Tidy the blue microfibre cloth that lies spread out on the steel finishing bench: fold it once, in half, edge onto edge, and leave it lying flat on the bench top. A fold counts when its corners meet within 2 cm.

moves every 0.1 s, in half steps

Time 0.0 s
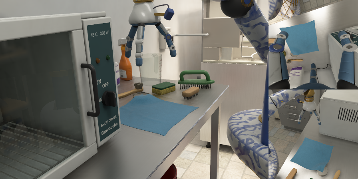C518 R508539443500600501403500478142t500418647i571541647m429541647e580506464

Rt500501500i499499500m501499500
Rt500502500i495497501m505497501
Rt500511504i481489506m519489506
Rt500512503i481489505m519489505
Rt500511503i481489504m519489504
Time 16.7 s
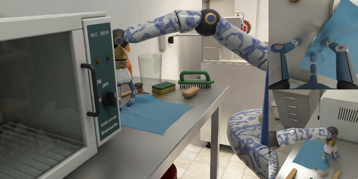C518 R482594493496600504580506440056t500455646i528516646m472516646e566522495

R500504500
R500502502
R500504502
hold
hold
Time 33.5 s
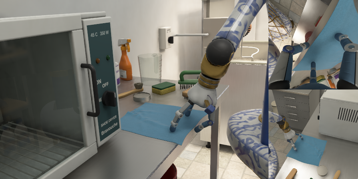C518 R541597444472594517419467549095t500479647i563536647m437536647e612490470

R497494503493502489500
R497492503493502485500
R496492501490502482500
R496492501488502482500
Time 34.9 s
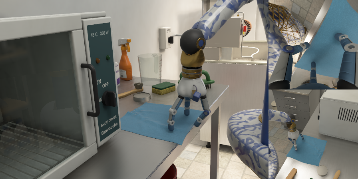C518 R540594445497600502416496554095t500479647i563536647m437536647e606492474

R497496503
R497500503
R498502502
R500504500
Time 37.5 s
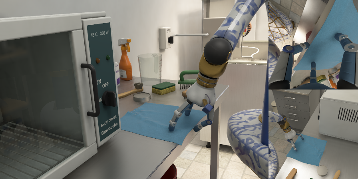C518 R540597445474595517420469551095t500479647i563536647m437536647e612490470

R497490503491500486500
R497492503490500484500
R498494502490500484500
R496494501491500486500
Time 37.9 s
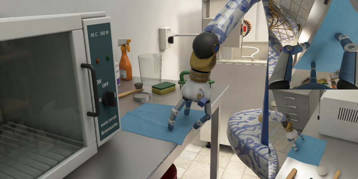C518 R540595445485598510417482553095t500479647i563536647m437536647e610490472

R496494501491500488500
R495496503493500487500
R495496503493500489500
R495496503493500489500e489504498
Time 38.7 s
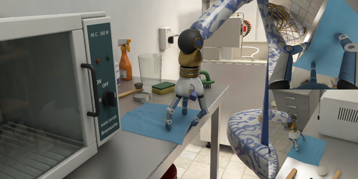C518 R538594446496600502416496554095t500479647i563536647m437536647e605492473

hold
hold
Ri487493502m513492502
Ri481489503m519489503
Ri481489502m519489502
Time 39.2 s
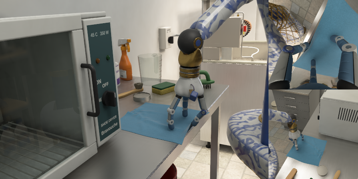C518 R538594446496600502416496554075t500479647i550529649m451529649e605492473

Ri483490501m516491501
Ri485491500m515491500
Ri486492500m514492500
Ri487493500m513493500
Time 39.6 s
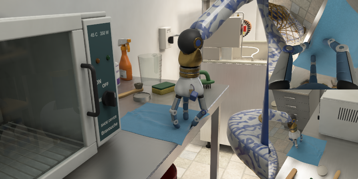C518 R538594446496600502416496554048t500479647i532518650m468519650e605492473

Ri487493499m513493499
Ri487493499m513493499
Ri487493498m513492498
Ri489493498m511493498
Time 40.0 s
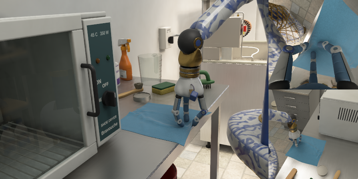C518 R538594446496600502416496554025t500479647i517510648m483510648e605492473

hold
hold
Ri498499499
Rt500510500i497499499m502499499
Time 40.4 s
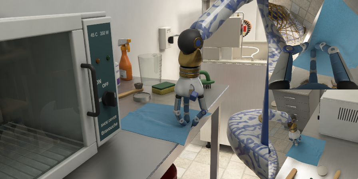C518 R538594446496600502416496554016t500479647i512507647m488507647e605492473

Rt500513500
Rm502499500
hold
hold
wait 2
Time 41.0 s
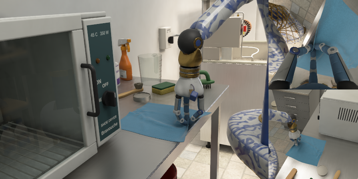C518 R538594446496600502416496554005t500491647i510506646m490506647e605492473

hold
hold
hold
Rt500502499i499499501m502499500
hold
Ri499499500
Rt500502499
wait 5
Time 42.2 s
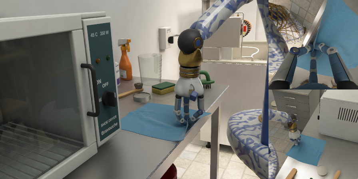C518 R538594446496600502416496554004t500492647i510506647m491506647e605492473

R499490504494502491500
R497480507487504480500
R491480512484506475500
R487482515482508473500
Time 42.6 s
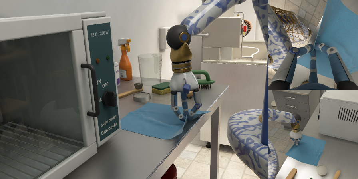C518 R538591447510599493418512556004t500492647i510506647m491506647e602493475

R484484518482508473500
R480488521482508473500
R477494524480508474500
R475500526479506472500
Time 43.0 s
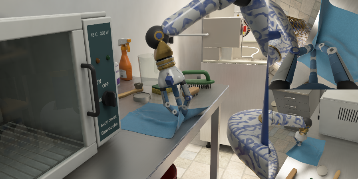C518 R534588452528593478426536557004t500492647i510506647m491506647e591498480

R473504525479504472500
R471508525477504472500
R471514525478502474500
R472520523480500474500
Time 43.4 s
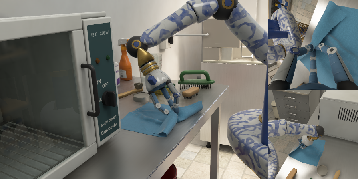C518 R528590457545581463437559551004t500492647i509506647m491506647e577508487

R473522518482500477500
R475520516485500481500
R486512511
R495506503497500497500
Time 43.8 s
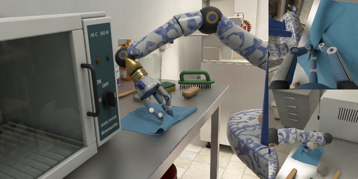C518 R524593459554572456444569545004t500492647i509506647m491506647e567520491

R502500500
hold
R500498500
R491498504502498502500
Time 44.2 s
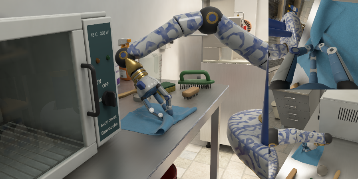C518 R524593459554572456444570545004t500492647i509506647m491506647e567520492

R479498509
R472500513502498502500
R471500515500498502500
R469500517500496502500
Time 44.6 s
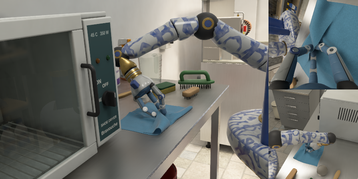C518 R518593462554573458443568545004t500492647i509506647m491506647e563525491

R468502520503496503500
R466500520508496508500
R465498518511498514500
R465496518513498520500
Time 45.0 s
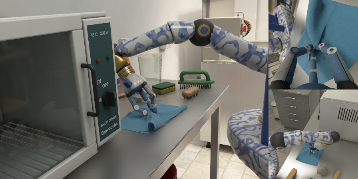C518 R511593467550578463438563547004t500492647i509506647m491506647e559530490

R465496518515498521500
R465496518515498521500
R465496516516496523500
R465496518515496521500
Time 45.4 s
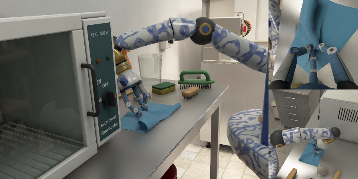C518 R502592471536590474427545552004t500492647i509506647m491506647e560529488

R467496516515498519500
R467498516513498520500
R473498515510498518500
R475498514509498514500
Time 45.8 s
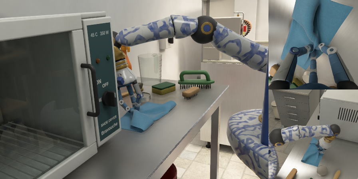C518 R495592475525595483421530554004t500492646i510506647m491506648e560527486

R476498512509498512500
R485498507
R497498503503500503500
hold
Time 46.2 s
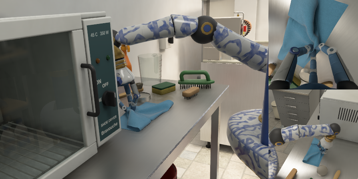C518 R492592477521597486420525554004t500492646i510506647m491506648e560527485

hold
hold
R505484497500502502500
R512468491501504504500
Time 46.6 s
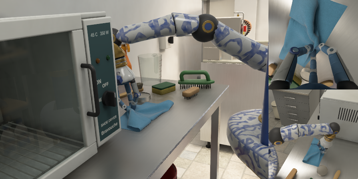C518 R493590476520597487420524555004t500492646i510506647m491506648e561526485

R523464484504506509500
R530470479509508514500
R537478475512510518500
R541486474512510516500
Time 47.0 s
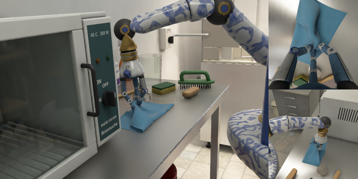C518 R498585472510599492421513561004t500492646i510506647m491506648e573512482

R545492473509508510500
R547496471506504507500
R544500469
R544504469
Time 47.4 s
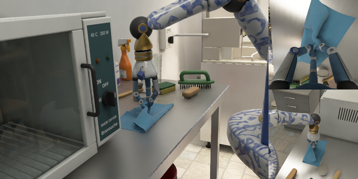C518 R509584465503600496423505564004t500492646i510506647m491506648e584502479

R544510469
R545512471
R545518473
R543522474500502500500
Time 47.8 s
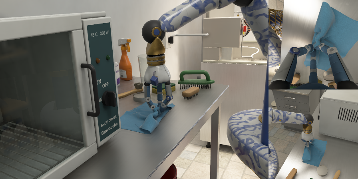C518 R519588459503600496423505564004t500492646i510506647m491506648e591498477

R541524472
R539524473502500502500
R541518474503498503500
R543510472503496503500
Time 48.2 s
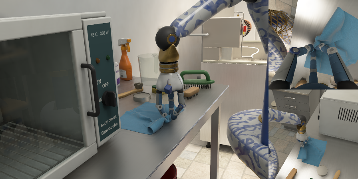C518 R527592453501600498423502564004t500492646i510506647m491506648e596495475

R543506472505494505500
R543506472506492507500
R543502474505490505500
R541500474503492503500
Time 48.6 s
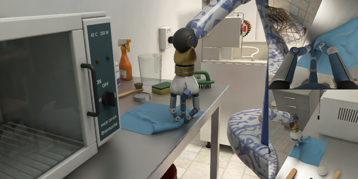C518 R535593448497600502420497559004t500492646i510506647m491506648e604492472

R537500475500492502500
R534498478500494500500
R522500487
hold
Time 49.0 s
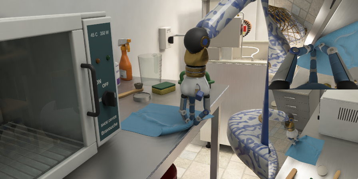C518 R542593443496600502417496556004t500492646i510506647m491506648e609491472

hold
hold
hold
Rt500490500i501500500m499500499
Rt500490498
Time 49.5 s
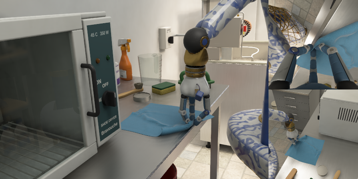C518 R542593443496600502417496556007t500488646i510506647m491506647e609491472

Rt500488499
Rt500484501
Rt500481502
Rt500481501
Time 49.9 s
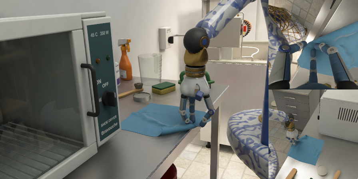C518 R542593443496600502417496556021t500468647i510506647m490506647e609491472

Rt500484500
hold
hold
hold
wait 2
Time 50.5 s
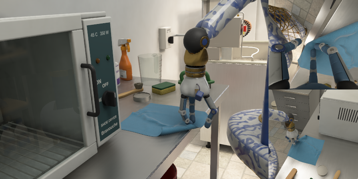C518 R542593443496600502417496556030t500455647i510506647m490506647e609491472

R489500505
R478502511500498500500
R472502511
R471502507
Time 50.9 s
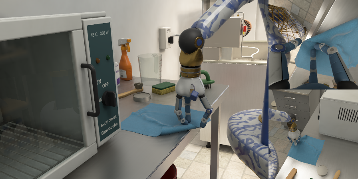C518 R538594445497600502417496555030t500455647i510506647m490506647e605492472

R470502497
R471502488
R477500479500500500500
R484500473
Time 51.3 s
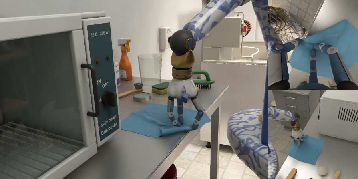C518 R532594443497600502417496555030t500455647i510506647m490506647e600494471

R487500470
R489500470
R490498467
R495500470
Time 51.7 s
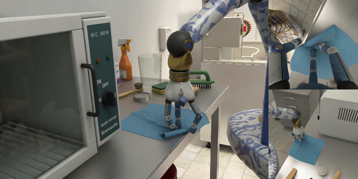C518 R529594436497600502417496555030t500455647i510506647m490506647e596496469

R498500482
hold
hold
R496496458
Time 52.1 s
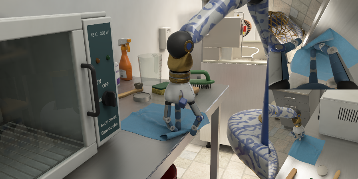C518 R529594434497600502417496555030t500455647i510506647m490506647e595496468

R493492417
R497476406
R504462421
R505472452
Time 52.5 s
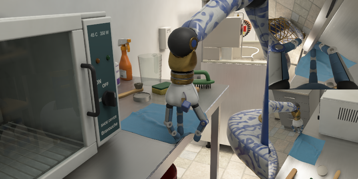C518 R528589416497600502417496555030t500455647i510506647m490506647e591500461

hold
hold
hold
hold
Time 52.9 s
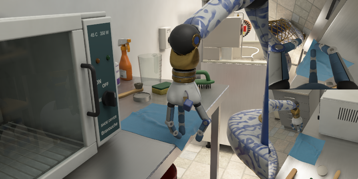C518 R528588414497600502417496555030t500455647i510506647m490506647e591500460

hold
hold
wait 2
Rt500481500i508505499m492504499
Rt500487501m491505500
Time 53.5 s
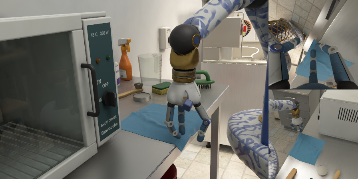C518 R528588414497600502417496555040t500446647i513508646m487507646e591500460

Rt500483500i518510506m482510506
Rt500487499i518510505m482511505
Rt500488499i518511504m482511504
Rt500490499i519511501m481511501
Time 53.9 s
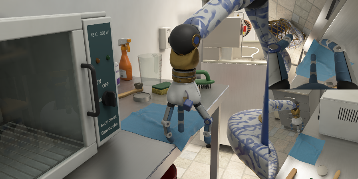C518 R528588414497600502417496555082t500430647i533519652m467519651e591500460

Rt500492499i519511500m481511500
Rt500492499i519511499m481511499
Rt500493499i519511497m481511497
Rt500493499i519511496m481511496
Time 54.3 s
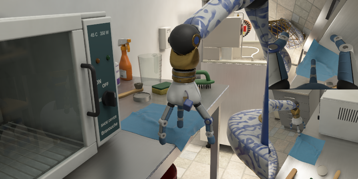C518 R528588414497600502417496555125t500420645i556533651m443533650e591500460

Rt500493499i519511494m481511494
Rt500493498i515509494m485508494
R498498502t500493497i512507495m489506495
R492498520500500498500t500492497m493504497
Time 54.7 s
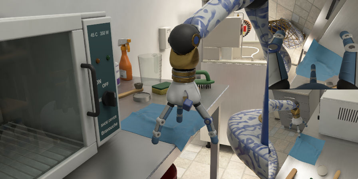C518 R528588414497600502417496555142t500411643i575543644m426543644e591500461

R483496543t500494497
R474494565497502497500
R469494581497502497500
R467496590497502497500
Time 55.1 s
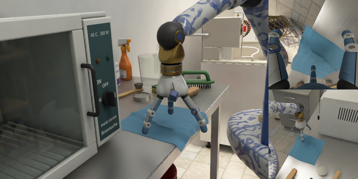C518 R523587430499600500417499556142t500406640i577545643m423544643e590499466

R467498590
R465500590499500496500
R465502590499500496500
R466506592499502496500
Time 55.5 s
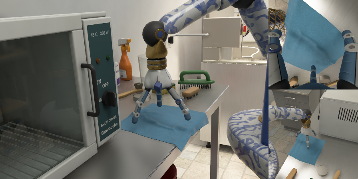C518 R516587447502600499417502556142t500406640i577545643m423544643e588500473

R467510590499502496500
R470518575
R477524563500500498500
R485524542498500498500
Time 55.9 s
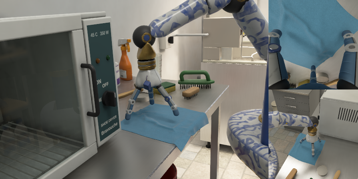C518 R510591465504600497418505557142t500406640i577545643m423544643e583503479

R491522525
R496516511
hold
hold
hold
